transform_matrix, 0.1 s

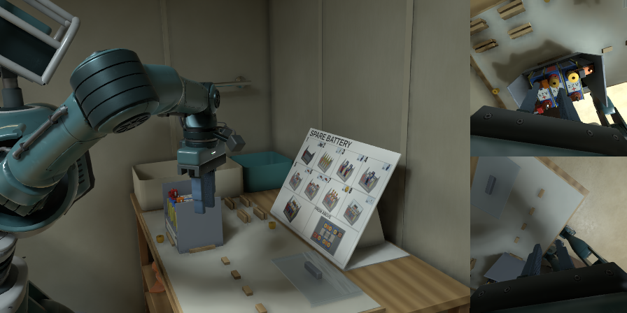R 366 -210 1000, -2 1 -100, -71 -70 1, 28. L 445 137 950, 0 1 -100, -54 -84 -1, 36. Base. Camera 158 -999 1289, 32 92 -23, 94 -34 -5
right matrix: 0.703 -0.711 -0.018 0.366 -0.711 -0.703 0.006 -0.210 -0.017 0.008 -1.000 1.000; gripper: 0.028
left matrix: 0.842 -0.540 -0.002 0.445 -0.540 -0.841 0.012 0.137 -0.008 -0.009 -1.000 0.950; gripper: 0.036
base: 0.000 0.000 0.000

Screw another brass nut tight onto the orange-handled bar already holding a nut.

right matrix: 0.703 -0.711 -0.017 0.366 -0.711 -0.703 0.005 -0.209 -0.016 0.009 -1.000 1.000
left matrix: 0.974 -0.228 -0.002 0.444 -0.228 -0.973 0.035 0.171 -0.010 -0.034 -0.999 0.960
base: 0.000 0.000 0.001
